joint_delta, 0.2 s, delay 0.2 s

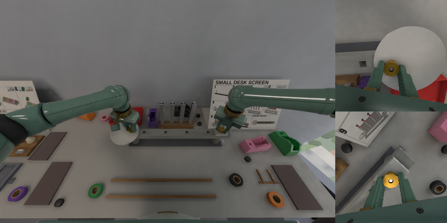R joints 101 51 -114 105 111 -83 112, 458 -267 128, -1 0 -100, -56 -83 1, 27. L joints 76 41 -81 105 108 -108 -99, 459 182 129, 0 0 -100, 28 96 0, 27. Torso joints 337. Base. Head 0 47. Camera 146 0 593, 68 0 -73, 0 -100 0

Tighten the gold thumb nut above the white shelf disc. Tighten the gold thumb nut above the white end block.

R500500499500500501505473 L495499506499500495437473 B500500500
